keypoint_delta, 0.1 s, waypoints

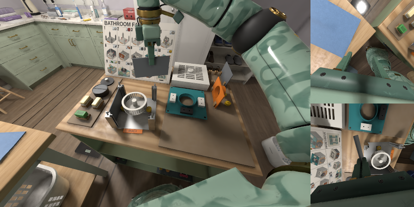R -15 201 382, 1 100 0, 14 -1 -99, 3. L -468 195 82, 0 100 0, 96 0 29, 60. Base. Head -17 50. Camera 1266, 0 77 64, 100 0 0

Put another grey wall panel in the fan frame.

R460503490501499497494499505 L500499500500501501500501501 B500500500 E500500
